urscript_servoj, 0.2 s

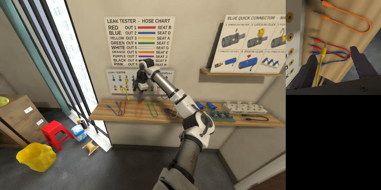R joints 47 91 -62 90 -88 96 106, 822 6 1017, 26 27 -93, -85 -40 -35, 60. Torso joints 552. Base. Camera 259 -5 1364, 84 -5 -54, -6 -100 0
servoj([0.8235, 1.5849, -1.0780, 1.5622, -1.5393, 1.6829, 1.8551])
rq_move(115)
set_torso([0.552])
set_base([0.000, 0.000, 0.0000])

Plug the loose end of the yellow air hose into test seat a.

servoj([0.8264, 1.4956, -1.0692, 1.5313, -1.4840, 1.6365, 2.0656])
rq_move(93)
set_base([0.000, 0.000, -0.0001])
